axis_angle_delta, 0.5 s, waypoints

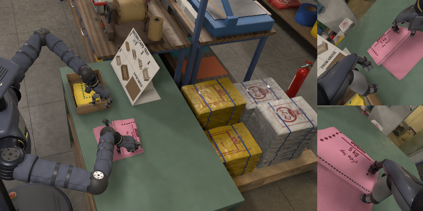R 588 -62 855, 3 0 -100, 100 5 3, 68, tips 15 5 124, 24 89 125, 6 88 125, -10 40 66, -21 39 60. L 505 183 972, -18 0 -98, -96 24 17, 45, tips 15 -17 124, 24 -77 125, 7 -77 125, -10 -41 66, -22 -39 59. Base. Camera 245 -1033 2270, 31 62 -72, 93 -34 11

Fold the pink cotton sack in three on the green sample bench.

right position: 0.5 0.0 -0.4; rotation: 0.23 0.66 0.72 0.4; gripper: 8.6; thumb: 0.1 -0.9 0.0; index: 0.0 0.6 0.0; middle: 0.1 1.0 0.0; ring: 0.0 0.0 0.0; little: 0.0 0.0 0.0
left position: 0.1 0.0 0.0; gripper: 4.6; thumb: 0.0 0.0 0.0; index: 0.0 0.0 0.0; middle: -0.1 -0.1 0.0; ring: 0.0 0.0 -0.1; little: 0.0 0.0 0.0
base: 0.0 0.0 0.0
